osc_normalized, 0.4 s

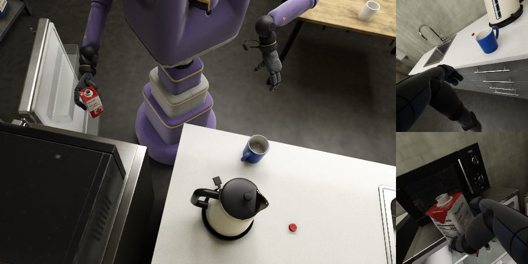R 116 -493 933, 90 8 -43, 9 -100 0, 49, tips 16 12 106, 26 77 107, 7 77 107. L 429 102 1038, 0 0 -100, -100 0 0, 83, tips 17 11 104, 26 -92 107, 7 -92 107. Camera 812 -587 1919, -33 33 -88, 57 82 10

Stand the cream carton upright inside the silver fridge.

[-0.102, -0.084, -0.028, 0.001, 0.000, -0.100, 0.16, 0.008, 0.000, 0.000, 0.000, 0.000, 0.000, 0.000, 0.000, 0.000, 0.000, 0.000, 0.000, 0.000, 0.000, 0.000, -1.00, 0.000, 0.000, 0.000, 0.000, 0.000, 0.000, 0.000, 0.000, 0.000]
